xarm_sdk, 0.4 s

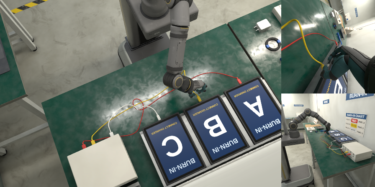R 550 -14 848, 34 2 -94, -4 100 0, 12, tips 14 22 91, 14 57 92, 6 36 63. Base. Camera 868 -346 2081, -33 8 -94, 40 91 -7
arm.set_servo_cartesian([550.0, -14.4, 847.9, 179.7, 20.0, -177.8])
arm.set_gripper_position(124)
arm.move_thumb(14.1, 22.1, 90.7)
arm.move_index(14.3, 56.6, 91.6)
arm.move_middle(5.6, 36.2, 62.6)
base.move(0.0, 0.0, 0.0)

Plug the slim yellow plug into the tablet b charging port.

arm.set_servo_cartesian([546.5, -14.4, 862.7, 179.7, 19.9, -177.7])
arm.move_thumb(14.2, 22.1, 90.6)
arm.move_index(14.2, 57.1, 91.8)
arm.move_middle(5.6, 36.3, 62.8)
base.move(0.0, -0.1, 0.0)
